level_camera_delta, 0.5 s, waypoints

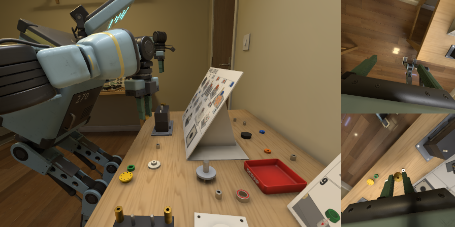R -94 165 518, -1 100 0, 55 0 83, 23. L -63 49 1125, 0 100 0, -5 0 -100, 110. Base. Camera 297, -1 30 95, 100 5 0

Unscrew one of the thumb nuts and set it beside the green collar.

R476521444499569500494 B500500500
